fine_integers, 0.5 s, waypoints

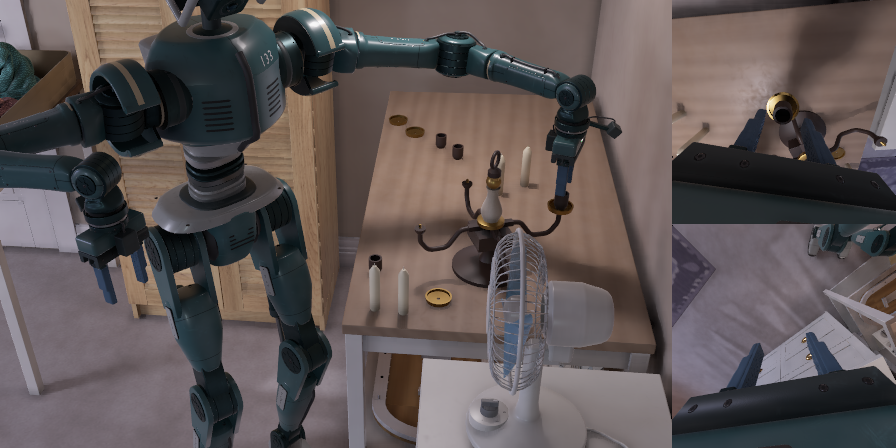R 316 -376 1082, 9 2 -100, -29 96 -1, 60. L 501 539 1013, 0 0 -100, 45 -89 0, 50. Base. Camera 1464 -779 1940, -68 50 -54, 61 79 -3
31609,-37638,108154,-4476,30213,109,6028,50142,53878,101275,30511,7338,-36,5007,0,0,0

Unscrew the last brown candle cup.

31609,-37637,108155,-4476,30213,109,6028,49975,53743,97603,30510,7343,-35,5007,-1,2,-1
